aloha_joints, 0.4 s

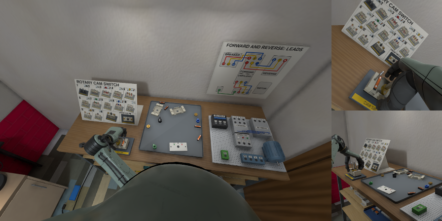R joints -61 6 109 -30 -92 50, 395 385 54, 0 0 -100, 100 7 0, 73, tips 19 10 149, 28 102 150, 5 102 150, -16 102 146. Torso joints 725. Base. Camera 103 16 833, 60 13 -79, 21 -98 0
[-1.073, 0.107, 1.898, -0.532, -1.613, 0.872, 0.63, 0.019, 0.010, 0.149, 0.028, 0.102, 0.150, 0.005, 0.102, 0.150, -0.016, 0.102, 0.146, 0.725, 0.000, 0.000, 0.000]

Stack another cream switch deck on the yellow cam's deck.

[-1.033, 0.078, 2.023, -0.519, -1.679, 0.794, 0.63, 0.019, 0.010, 0.149, 0.028, 0.103, 0.150, 0.005, 0.102, 0.150, -0.016, 0.103, 0.146, 0.725, 0.000, 0.000, 0.000]
